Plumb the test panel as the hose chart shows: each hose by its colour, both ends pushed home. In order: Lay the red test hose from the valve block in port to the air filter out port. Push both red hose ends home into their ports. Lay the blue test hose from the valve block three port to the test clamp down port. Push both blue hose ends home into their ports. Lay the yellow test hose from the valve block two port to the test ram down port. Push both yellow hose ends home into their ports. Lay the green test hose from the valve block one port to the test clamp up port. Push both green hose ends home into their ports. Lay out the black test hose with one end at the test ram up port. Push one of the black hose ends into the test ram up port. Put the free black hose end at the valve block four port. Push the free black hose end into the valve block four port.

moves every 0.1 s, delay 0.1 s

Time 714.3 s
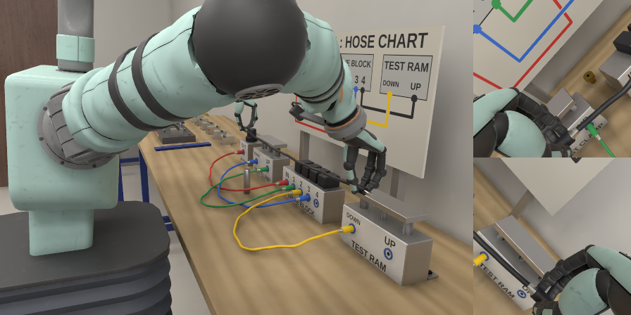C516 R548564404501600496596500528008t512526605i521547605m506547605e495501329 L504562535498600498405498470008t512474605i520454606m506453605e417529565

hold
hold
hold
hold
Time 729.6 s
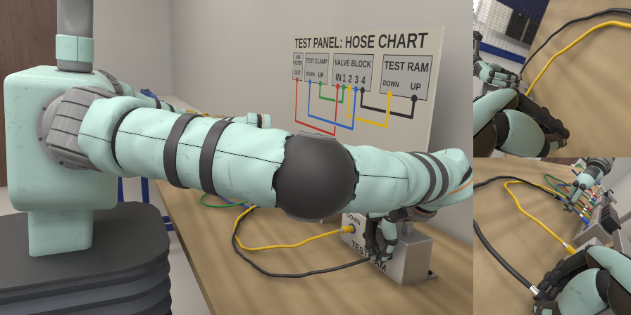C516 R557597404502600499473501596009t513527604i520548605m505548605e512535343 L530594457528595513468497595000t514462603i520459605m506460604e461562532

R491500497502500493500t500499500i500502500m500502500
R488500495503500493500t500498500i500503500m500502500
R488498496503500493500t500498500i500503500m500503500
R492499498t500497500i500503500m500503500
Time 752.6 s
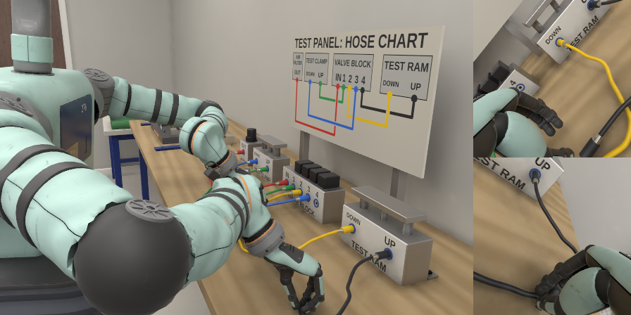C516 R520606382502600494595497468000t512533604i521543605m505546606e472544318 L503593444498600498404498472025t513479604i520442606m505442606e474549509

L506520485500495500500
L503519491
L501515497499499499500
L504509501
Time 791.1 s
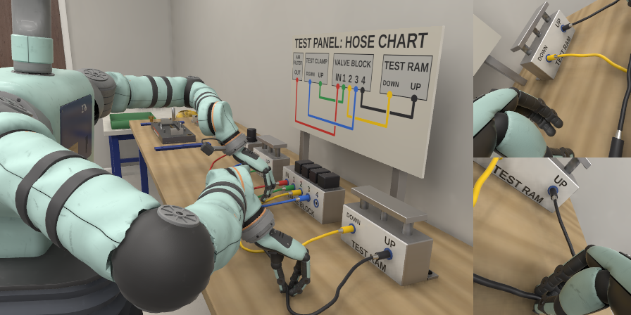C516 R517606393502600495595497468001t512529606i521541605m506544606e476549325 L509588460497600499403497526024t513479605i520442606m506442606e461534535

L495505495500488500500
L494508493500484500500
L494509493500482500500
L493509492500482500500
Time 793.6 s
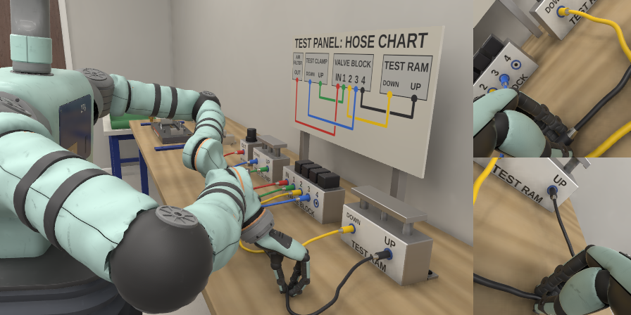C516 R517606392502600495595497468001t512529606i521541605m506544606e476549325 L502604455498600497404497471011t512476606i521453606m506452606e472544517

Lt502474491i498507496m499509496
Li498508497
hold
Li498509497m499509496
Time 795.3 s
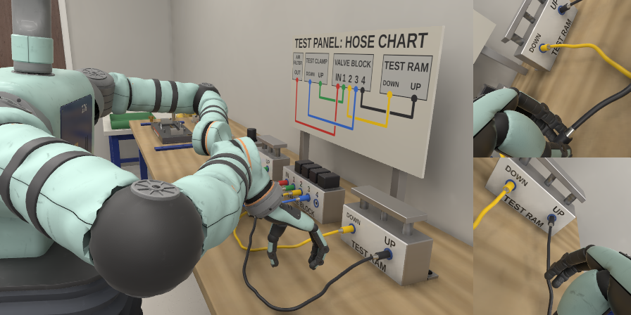C516 R519592392501600495600499493049t513506604i520568605m505567605e474540319 L510595453500599512401498512008t512474605i521453606m505452606e471538520

R503486500500484501500 L508493502505518499500
R503488500500484501500 L507495503504518498500
R503489500501484500500 L508496504503518498500
R504490500501483500500 L508497504502518498500
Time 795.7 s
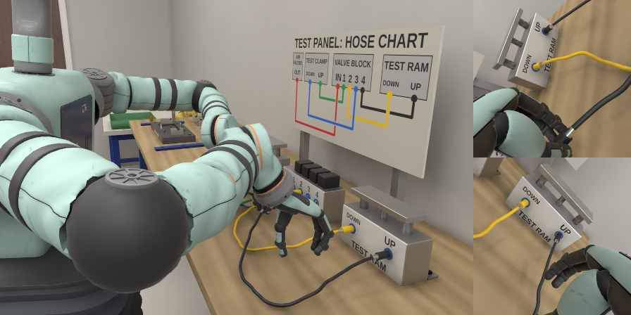C516 R520587392500600495598501518044t513510604i520568605m505567605e471537315 L515592453506598519408498538008t512474605i521453606m505452606e469536524

R504492500500483500500 L507498505502518498500t503477492i497510496m499510495
R504492501500483500500 L507499506502518498500
R504491501500482500500 L507499506502518497500
R505491500500482500500 L508499506502518497500
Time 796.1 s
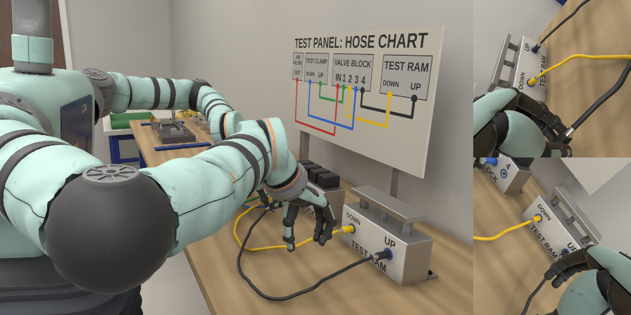C516 R522583392501600495590501543044t513510604i520568605m505567605e469535313 L519591454514597520422498562008t512473605i520453606m505452606e466536529

R505491500500483500500 L507499505502518498500
R504491501500483500500 L507499506502517498500
R504491501500483499500 L507499506503518498500
R504491501500483499500 L508500506503518498500e498491503
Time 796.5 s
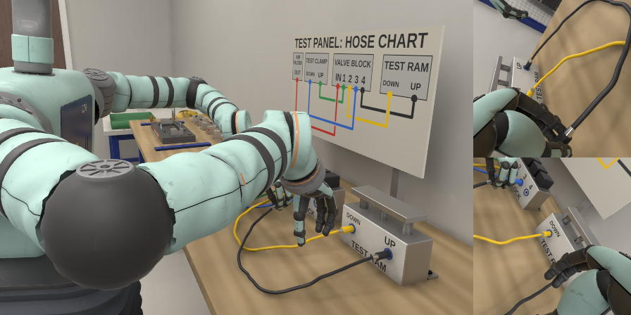C516 R525580392502600496575501566044t513511604i520568605m505567605e469534313 L523591455523596518442498581008t512473605i520453606m505452606e463535533

R504492500500483500500 L509501506502517499500
R505491501500486500500 L510504506500514500500
R505491502500489500500 L511507505499511502500
R502494501500494500500 L507505503500507501500
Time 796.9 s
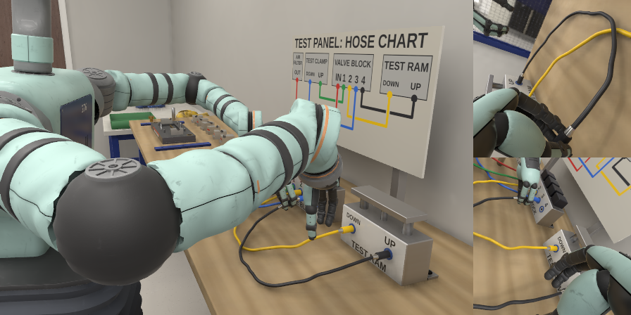C516 R527576392504600497557501582044t513511604i520568605m505567605e471534315 L528592457529595514464497593008t512473605i520453606m505453606e463532533

L502500501500502500500
R498498500500500500500
L498498500
R499498500
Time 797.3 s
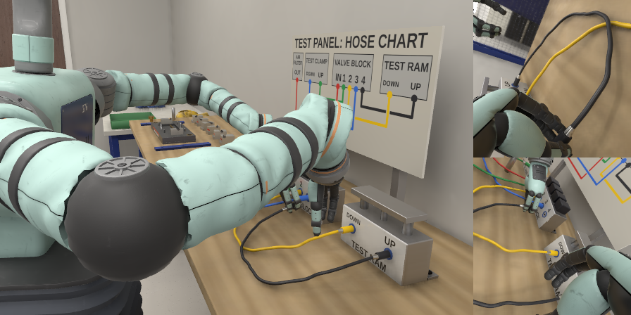C516 R528575392504600497552501585044t513511604i520568605m505567605e472534316 L530594457528595512469497595008t512473605i520453606m505453606e463532533

hold
hold
R500498500
hold
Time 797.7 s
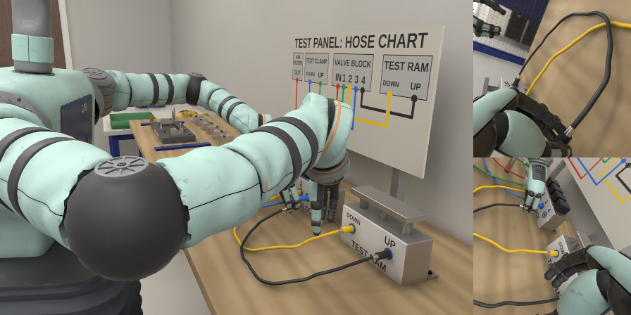C516 R528575392504600497552501585044t513511604i520568605m505567605e472534316 L530594457528595512469497595008t512473605i520453606m505453606e463532533

hold
hold
L506500502500501500500t502476491i498512495m500511495
L513502505501502500500t502475491
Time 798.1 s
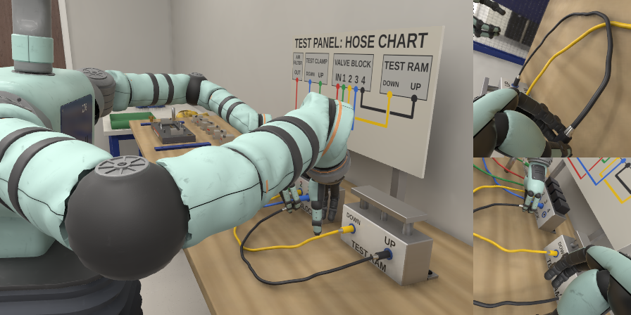C516 R528575392504600497552501585044t513511604i520568605m505567605e472534316 L530594457528595512470497595008t512473605i520453606m505453606e463532533

L516502506501502500500
L516501507
L513498506499501503500
L509495505498501507500
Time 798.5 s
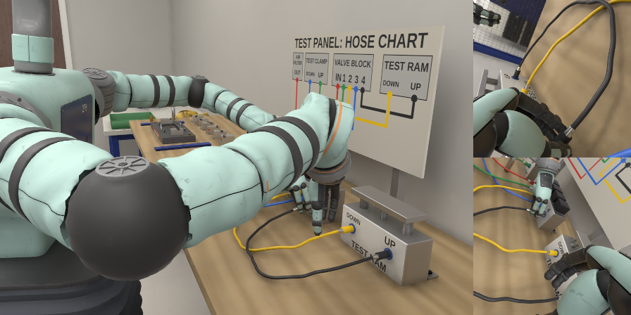C516 R528575392504600497552501585044t513511604i520568605m505567605e472534316 L538596460527596512472496596008t512473606i520453606m505452606e465533530

L505497501498500507500
L502499499498500505500
L501498501498500504500
L501496503499500503500
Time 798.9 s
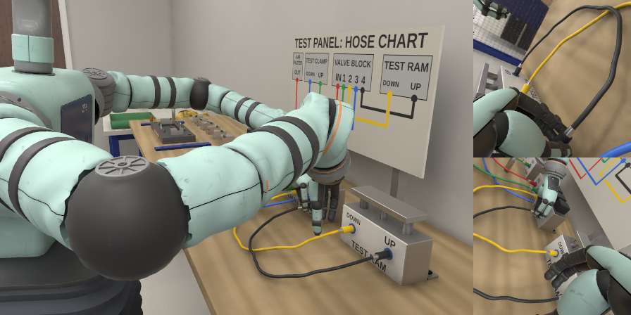C516 R528575392504600497552501585044t513511604i520568605m505567605e472534316 L540595460517598509473496596008t512473606i520453606m505452606e467535527

L501496502499500503500
L501498500498500503500
L500499500499500502500
hold
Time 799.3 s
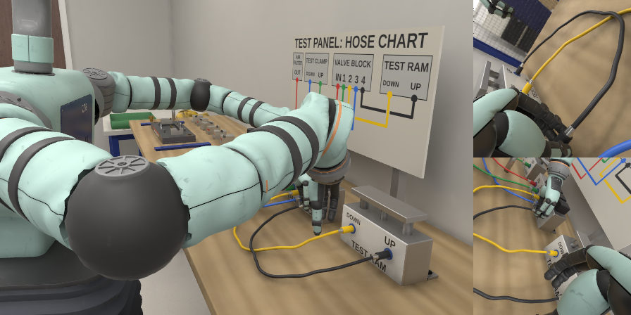C516 R528575392504600497552501585044t513511604i520568605m505567605e472534316 L541595461513599507473497596008t512473606i520453606m505453606e468536526

hold
hold
L501499500499500502500
L502499500499500504500
L502497500499500504500
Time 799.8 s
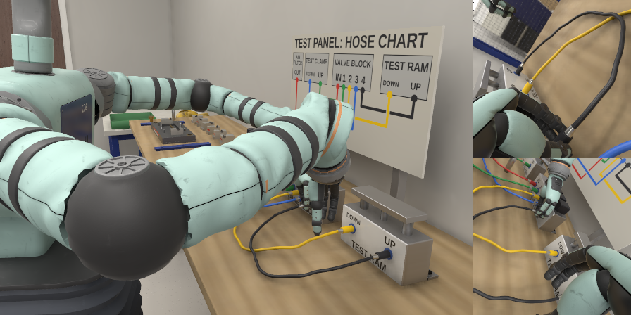C516 R528575392504600497552501585044t513511604i520568605m505567605e472534316 L541595461511599506473497596008t513473606i520453606m505453606e468536526

L502495501499500504500
L502496502499500503500
L502498503
L502500503i497513494
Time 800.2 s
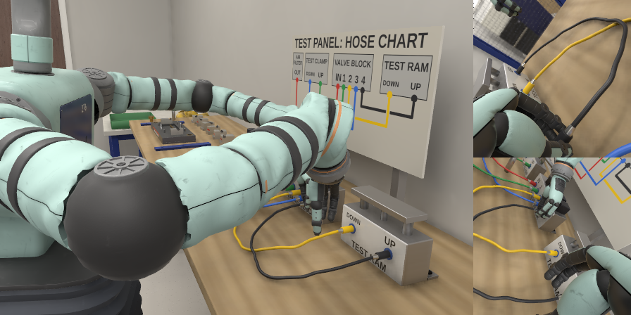C516 R528575392504600497552501585044t513511604i520568605m505567605e472534316 L541594461505600505474497596008t514473606i521453606m505453606e470536524

L502501502500500500500
L501500501
L501498501
hold
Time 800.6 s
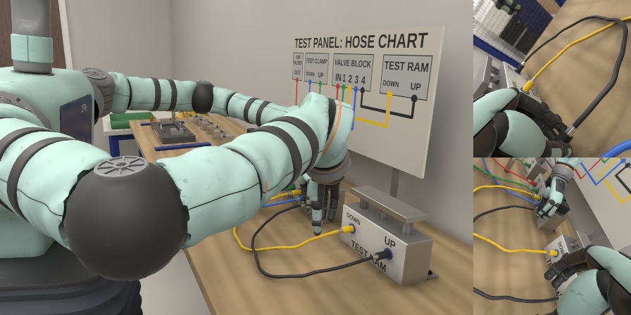C516 R528575392504600497552501585044t513511604i520568605m505567605e472534316 L542595461505600505474497596008t513473606i521453605m506453606e470537523

hold
L499499500t500481494i497510496m499508496
L498499500t500493499i499503499m500503499
L494500499500499499500t500501500i500499500m500499500
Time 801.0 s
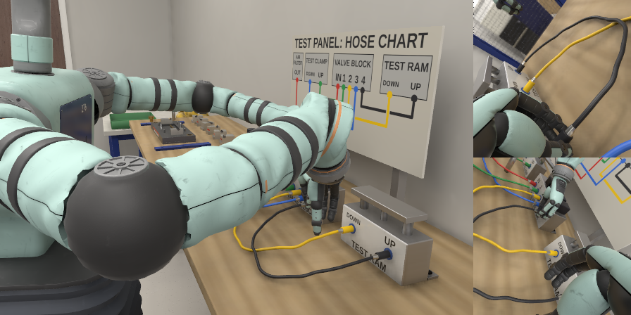C516 R528575392504600497552501585044t513511604i520568605m505567605e472534316 L542595461505600505474497596008t513474606i521453605m505453606e470537523

L490500498500498499500i500498500m500498500
L488500497500498499500t501501500i500498500m500498500
L489499498t501502500i500497500m500498500e498495504
L493499498500499499500t501504499i500494500m500494499
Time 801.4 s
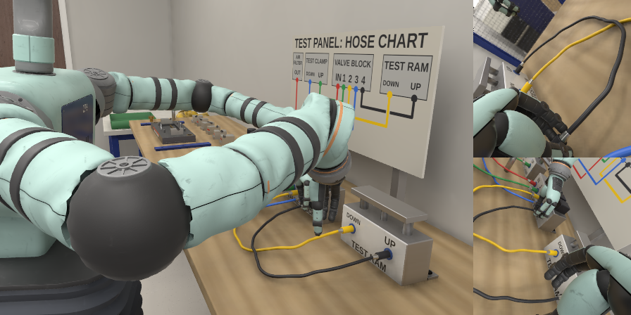C516 R528575392503600497552501585044t513511604i520568605m505567605e472534316 L539595461506600505471497596012t513476606i521452605m505451606e468536526

L497499499t500504499i499493500m500492499
Lt500502499m500494500
Lt499500499m500498500
Lt499493499i499504500m500503500
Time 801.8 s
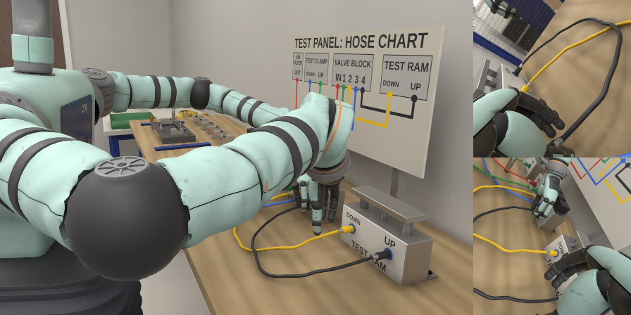C516 R528575392504600497552501585044t513511604i520568605m505567605e472534316 L538595460507600505470497595022t513479605i521445605m506443605e468534526

Lt500492500i499506500m500505500
Lt500494500i500506500m500505500
Lt500495500i500506500m500505500
L499498501t500495500i500506500m500506500
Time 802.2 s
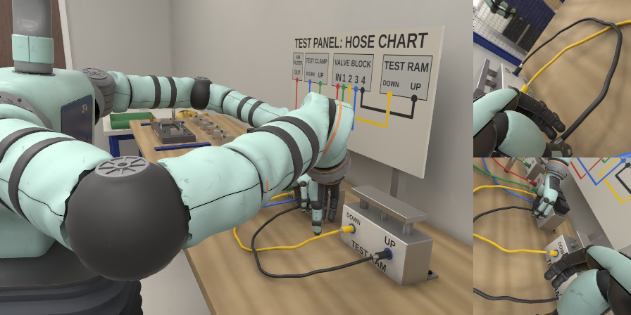C516 R528575392504600497552501585044t513511604i520568605m505567605e472534316 L538595460507600505470497595012t513473605i520449606m506447605e468534526

Lt500495500i500506500m500505500
Lt500498499m500502499
Lt501487495i498507497m499507496
Lt502476490i497512495m499512494
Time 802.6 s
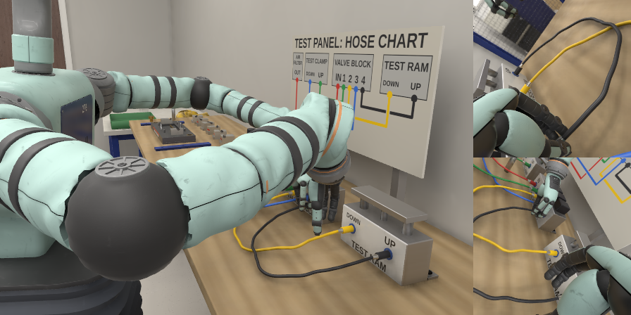C516 R528575392504600497552501585044t513511604i520568605m505567605e472534316 L538595460507600505470497595006t513471605i521454606m506450606e468534527

Lt503470486i496514493m499515493
hold
L501498501
L504498502
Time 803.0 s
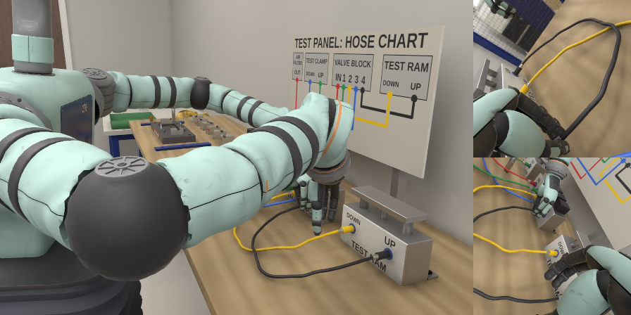C516 R528575392504600497552501585044t513511604i520568605m505567605e472534316 L538595460507600505470497595002t512469604i516455605m508453605e468534527

L507499503i500514494
L509499505
L511498506
L513499505
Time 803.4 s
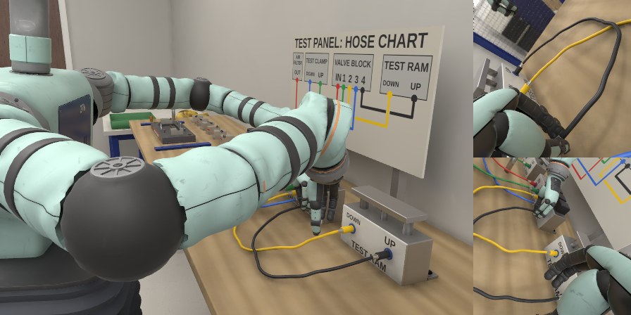C516 R528574392504600497552500585044t513511604i520568605m505567605e472535316 L539595460506600505471497596002t514468604i519455606m509452606e469535525

L513498505t501473487
L512496505
L511495505
L510495505
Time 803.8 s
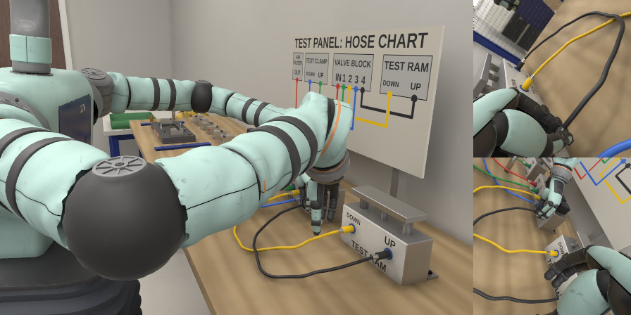C516 R528575392504600497552501585044t513511604i520568605m505567605e472535316 L542596462506600505471497596000t522465603i520456606m508453606e470537523

L511495505
L510495504
L505495502
L499495501
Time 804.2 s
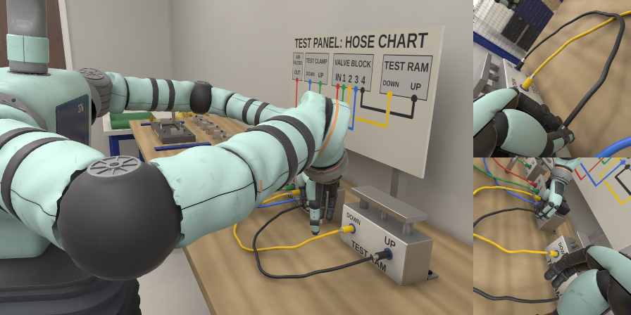C516 R527574392504600497552500585044t513511604i520568605m505567605e472535316 L542596462506600505472497596000t523465603i521455606m508453606e470537522

R501500501 L495495500
L493495498
hold
Lt496480491i497512495m496511494
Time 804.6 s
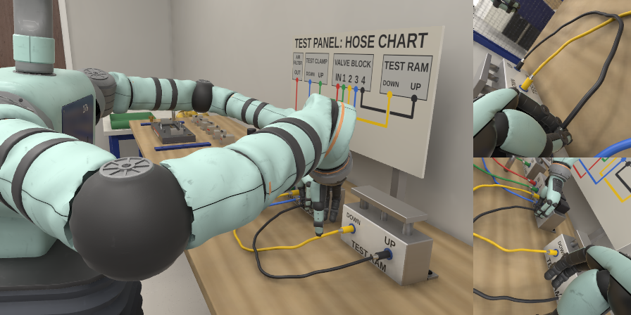C516 R529575392503600497552501585044t513511604i520568605m505567605e472535316 L541596462507600505470497595000t520464603i520456605m508453606e469536525

Lt497478489i497513494m496512493
Lt498477488i496513494m497513492
L497495499
L497494499t498488495i495504498m502506496
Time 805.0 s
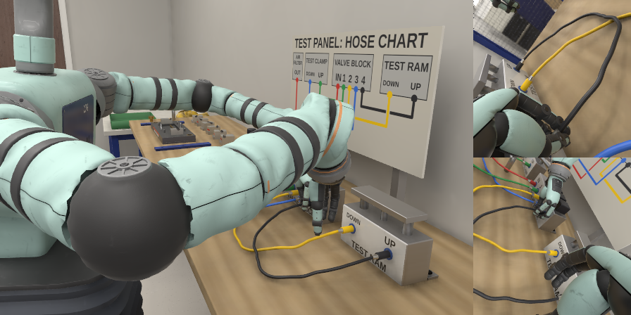C516 R528575392504600497552501585044t513511604i520568605m505567605e472534316 L541596461507600505470497595000t517464603i523458605m502454606e469536525

L497494499t497510501i498485502m504491500
L497494498t497526501i499474501m503479500
L497494498t497529500
L497497500t498523500i499483499m501483500
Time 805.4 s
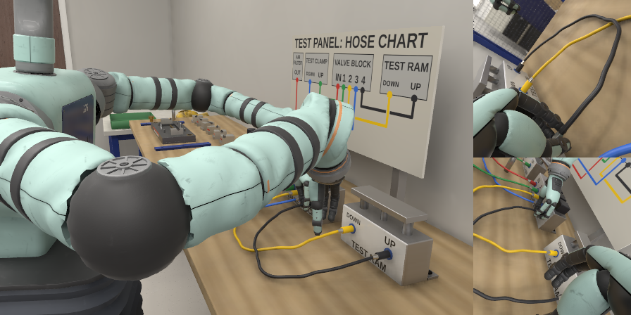C516 R528575392504600497552501585044t513511604i520568605m505567605e472534316 L540595461507600505470497595015t515473605i521446606m504445605e468535526

L497496500t499509500
L496487500m501496499
L492477499
L482474495500498501500t500499500
